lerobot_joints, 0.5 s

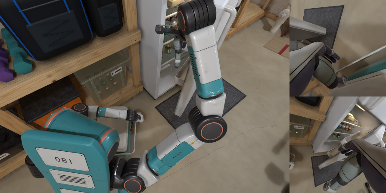R joints 170 45 -80 69 94 -115 25, 563 -311 1069, -5 0 -100, 100 0 -5, 93, tips 15 -10 122, 21 103 119, 4 105 123, -13 105 119, -28 101 98. L joints 93 8 -98 87 44 -68 13, 585 -93 348, 16 46 -87, -36 85 38, 51, tips 15 -15 122, 21 -82 123, 4 -81 123, -12 -82 120, -28 -89 104. Torso joints 5. Camera 90 -256 1458, 56 9 -83, 13 -99 -2
{"right_j1.pos": 169.6, "right_j2.pos": 45.5, "right_j3.pos": -80.0, "right_j4.pos": 68.7, "right_j5.pos": 93.7, "right_j6.pos": -115.2, "right_j7.pos": 25.2, "right_grip.pos": 100, "right_thumb_x.pos": 14.8, "right_thumb_y.pos": -9.7, "right_thumb_z.pos": 122.0, "right_index_x.pos": 21.3, "right_index_y.pos": 103.4, "right_index_z.pos": 119.1, "right_middle_x.pos": 3.9, "right_middle_y.pos": 105.1, "right_middle_z.pos": 122.9, "right_ring_x.pos": -12.6, "right_ring_y.pos": 105.4, "right_ring_z.pos": 119.5, "right_little_x.pos": -28.4, "right_little_y.pos": 101.5, "right_little_z.pos": 98.4, "left_j1.pos": 92.5, "left_j2.pos": 7.9, "left_j3.pos": -98.1, "left_j4.pos": 86.9, "left_j5.pos": 43.8, "left_j6.pos": -68.4, "left_j7.pos": 13.1, "left_grip.pos": 55, "left_thumb_x.pos": 15.2, "left_thumb_y.pos": -14.8, "left_thumb_z.pos": 122.0, "left_index_x.pos": 21.0, "left_index_y.pos": -81.8, "left_index_z.pos": 123.4, "left_middle_x.pos": 4.2, "left_middle_y.pos": -80.6, "left_middle_z.pos": 122.6, "left_ring_x.pos": -12.3, "left_ring_y.pos": -81.9, "left_ring_z.pos": 119.5, "left_little_x.pos": -27.8, "left_little_y.pos": -88.7, "left_little_z.pos": 104.3, "t1.pos": 4.7}

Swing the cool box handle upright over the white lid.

{"right_j1.pos": 169.7, "right_j2.pos": 45.2, "right_j3.pos": -80.0, "right_j4.pos": 68.3, "right_j5.pos": 93.6, "right_j6.pos": -115.2, "right_j7.pos": 25.0, "right_grip.pos": 100, "right_thumb_x.pos": 14.8, "right_thumb_y.pos": -9.7, "right_thumb_z.pos": 122.0, "right_index_x.pos": 21.3, "right_index_y.pos": 103.4, "right_index_z.pos": 119.1, "right_middle_x.pos": 3.9, "right_middle_y.pos": 105.1, "right_middle_z.pos": 122.9, "right_ring_x.pos": -12.6, "right_ring_y.pos": 105.3, "right_ring_z.pos": 119.5, "right_little_x.pos": -28.4, "right_little_y.pos": 101.5, "right_little_z.pos": 98.4, "left_j1.pos": 79.6, "left_j2.pos": -12.1, "left_j3.pos": -93.3, "left_j4.pos": 54.0, "left_j5.pos": 39.0, "left_j6.pos": -76.1, "left_j7.pos": 0.9, "left_grip.pos": 36, "left_thumb_x.pos": 15.8, "left_thumb_y.pos": -23.7, "left_thumb_z.pos": 120.2, "left_index_x.pos": 21.0, "left_index_y.pos": -78.7, "left_index_z.pos": 123.2, "left_middle_x.pos": 4.2, "left_middle_y.pos": -78.5, "left_middle_z.pos": 122.6, "left_ring_x.pos": -12.3, "left_ring_y.pos": -81.4, "left_ring_z.pos": 119.5, "left_little_x.pos": -27.9, "left_little_y.pos": -85.3, "left_little_z.pos": 105.4, "t1.pos": 4.6}
